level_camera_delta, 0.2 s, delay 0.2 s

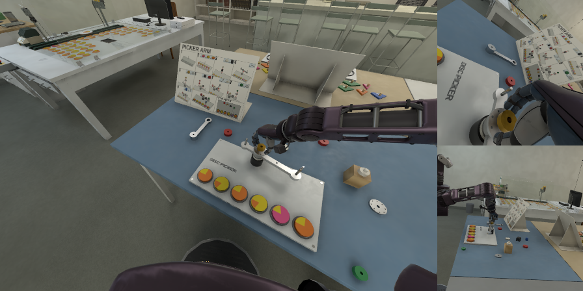R 150 403 320, 1 100 0, -54 1 84, 35, tips 12 15 105, 20 63 105, 5 63 105, -8 34 55, -18 33 50. Base. Camera 512, 0 78 63, 100 0 0

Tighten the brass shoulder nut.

R501499502500440500499t500500500i500500500m500501500r500500500l501500499 B500500500
